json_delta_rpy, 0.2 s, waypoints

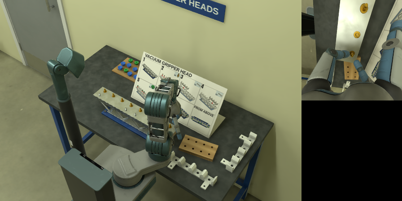R 422 11 150, 0 0 -100, 85 -53 0, 24, tips 0 -21 158, 124 0 138, 0 21 158, -124 0 139. Base. Camera -600 -693 1579, 54 44 -71, 61 -80 -3

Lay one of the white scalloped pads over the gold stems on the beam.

{"arm": {"position": {"x": -11.8, "y": -34.1, "z": 30.0}, "rotation": {"roll": -0.2, "pitch": 0.3, "yaw": -9.9}, "grip": 0.20, "thumb": {"thumb_x": 0.0, "thumb_y": -4.3, "thumb_z": 0.0}, "index": {"index_x": 0.0, "index_y": 0.0, "index_z": 0.1}, "middle": {"middle_x": 0.0, "middle_y": 5.2, "middle_z": 0.0}, "ring": {"ring_x": 0.6, "ring_y": 0.0, "ring_z": -0.1}}, "base": {"forward": 0.1, "left": 0.0, "turn_left": 0.0}}
